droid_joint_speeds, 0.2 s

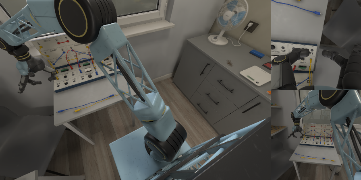R joints -20 36 25 79 -13 66 -46, 669 457 166, 0 5 -100, -4 100 5, 37, tips 0 -31 158, 30 122 159, 0 29 160, -30 122 159. Torso joints 329. Base. Camera 6 170 692, 53 -27 -80, -46 -89 0

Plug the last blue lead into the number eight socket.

[0.10, -0.02, 0.17, 0.19, -0.08, -0.09, -0.58, 0.81, 0.000, 0.024, 0.000, 0.000, -0.006, 0.006, 0.000, -0.024, 0.006, 0.000, -0.002, 0.006, 0.000, 0.000, 0.000, 0.00]
